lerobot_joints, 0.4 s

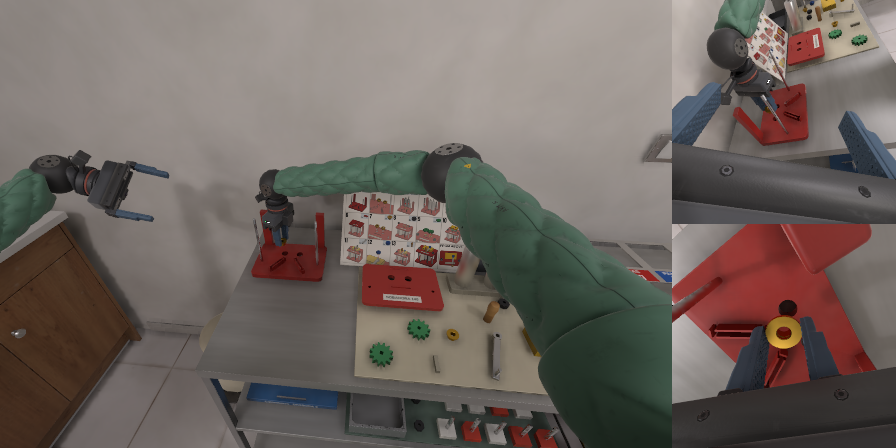R joints 89 15 -108 68 96 -72 -1, 933 12 951, -1 0 -100, 80 -60 -1, 31. L joints 59 51 -47 82 136 -80 72, 853 301 1200, -11 -94 -31, -79 28 -55, 110. Torso joints 793. Base. Camera 155 -12 1567, 79 -17 -59, -20 -98 1
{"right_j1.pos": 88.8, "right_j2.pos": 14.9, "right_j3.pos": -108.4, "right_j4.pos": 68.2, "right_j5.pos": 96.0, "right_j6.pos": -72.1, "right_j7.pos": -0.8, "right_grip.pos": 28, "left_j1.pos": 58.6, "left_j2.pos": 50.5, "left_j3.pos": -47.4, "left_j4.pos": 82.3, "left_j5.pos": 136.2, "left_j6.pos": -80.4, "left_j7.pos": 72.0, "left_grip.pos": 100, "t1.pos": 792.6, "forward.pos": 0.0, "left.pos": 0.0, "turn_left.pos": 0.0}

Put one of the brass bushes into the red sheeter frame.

{"right_j1.pos": 86.4, "right_j2.pos": 14.3, "right_j3.pos": -108.6, "right_j4.pos": 66.7, "right_j5.pos": 94.2, "right_j6.pos": -70.5, "right_j7.pos": -1.5, "right_grip.pos": 19, "left_j1.pos": 58.6, "left_j2.pos": 50.5, "left_j3.pos": -47.4, "left_j4.pos": 82.2, "left_j5.pos": 136.2, "left_j6.pos": -80.5, "left_j7.pos": 71.9, "left_grip.pos": 100, "t1.pos": 792.8, "forward.pos": 0.0, "left.pos": 0.0, "turn_left.pos": 0.0}
